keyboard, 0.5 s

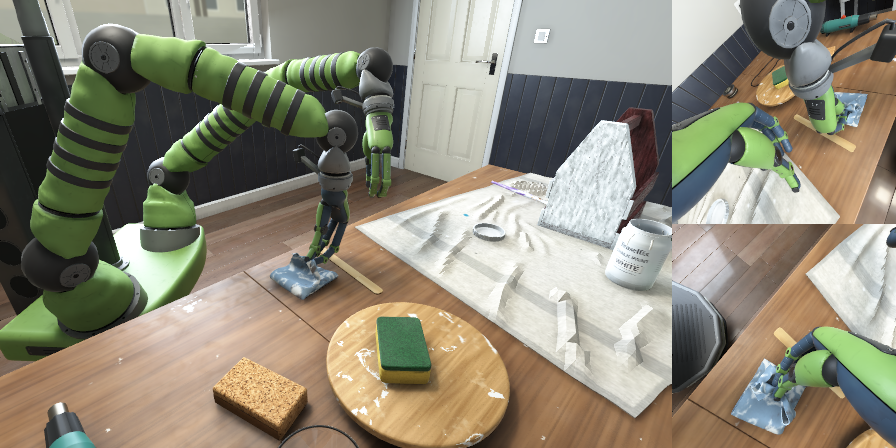R -46 399 630, -41 78 -47, 52 62 59, 0, tips 14 35 146, 23 47 143, 6 48 143. L 82 294 753, -2 100 8, -18 -8 98, 37, tips 15 -15 147, 23 -67 143, 6 -67 144. Camera 440, 0 46 89, 100 -1 0

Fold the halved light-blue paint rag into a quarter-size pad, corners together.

R> d1 f2 z34 thumb -1 -30 1 index 1 24 4 middle 0 21 2
